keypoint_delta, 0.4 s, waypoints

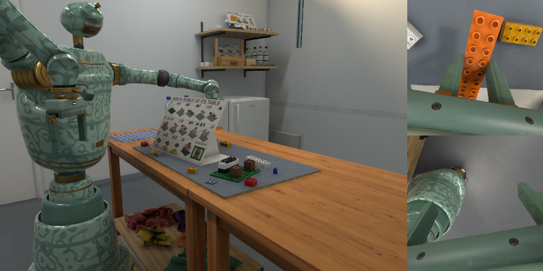R -380 181 829, 0 100 0, -21 0 -98, 110. L 43 283 1603, 1 100 -1, 50 -1 -87, 31. Base. Camera 386, 0 20 98, 100 1 0

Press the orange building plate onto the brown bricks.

R500500500 L528428449494499508505499493 B500500500
